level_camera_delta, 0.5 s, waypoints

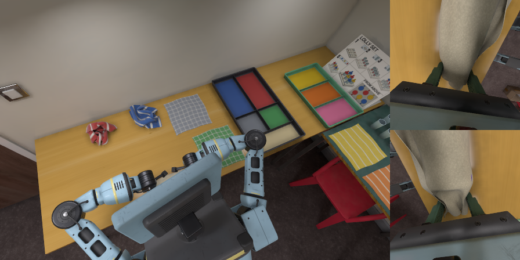R 20 1111 304, 0 100 0, -41 0 91, 51. L -177 1111 217, 0 100 0, 40 0 -91, 52. Base. Camera 1943, 4 89 46, 100 -4 0

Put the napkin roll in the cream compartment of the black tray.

R500501500500500500485 L500501500500500500487 B500500500
